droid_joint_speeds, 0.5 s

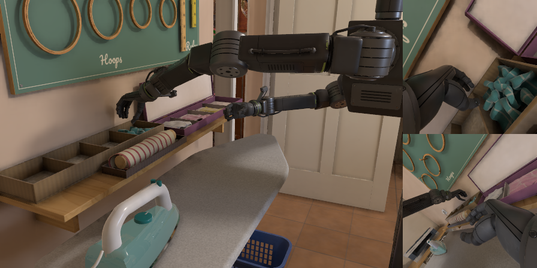R joints 28 42 -46 91 143 -31 -8, 516 -64 1054, -21 98 -3, 98 21 0, 25, tips 12 21 104, 17 58 105, 3 58 105, -11 59 102, -23 61 92. L joints 92 19 -122 48 58 -27 55, 782 205 1061, 32 17 -93, -94 13 -30, 25, tips 13 -20 105, 17 -58 105, 4 -57 105, -10 -58 102, -23 -60 92. Torso joints 836. Base. Camera -1 1079 1366, 47 -83 -30, -87 -50 0

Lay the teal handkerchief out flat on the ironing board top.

[0.04, 0.04, -0.03, 0.06, 0.00, 0.04, 0.05, 0.69, 0.000, 0.000, 0.000, 0.000, 0.000, 0.000, 0.000, 0.000, 0.000, 0.000, 0.000, 0.000, 0.000, 0.000, 0.000, 0.05, 0.01, -0.01, 0.02, 0.06, -0.02, -0.05, 0.70, 0.000, 0.000, 0.000, 0.000, 0.000, 0.000, 0.000, 0.000, 0.000, 0.000, 0.000, 0.000, 0.000, 0.000, 0.000, -0.032, 0.000, 0.000, 0.000]
